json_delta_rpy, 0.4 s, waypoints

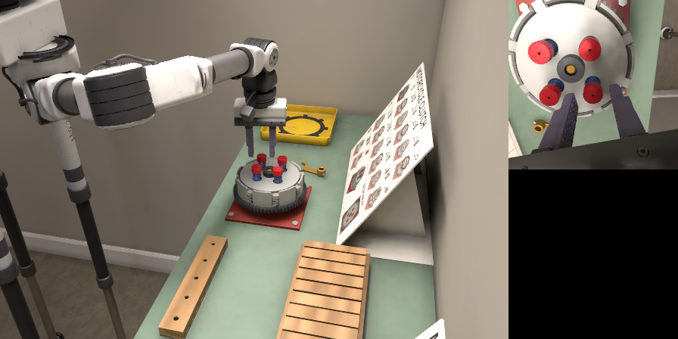R 649 133 127, 0 0 -100, -99 -17 0, 36. Base. Camera 895 -813 685, -23 82 -53, 97 25 -3

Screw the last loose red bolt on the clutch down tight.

{"arm": {"position": {"x": 5.0, "y": -19.4, "z": 50.0}, "rotation": {"roll": 0.0, "pitch": 0.0, "yaw": 0.2}}, "base": {"forward": 0.0, "left": -0.4, "turn_left": 0.0}}
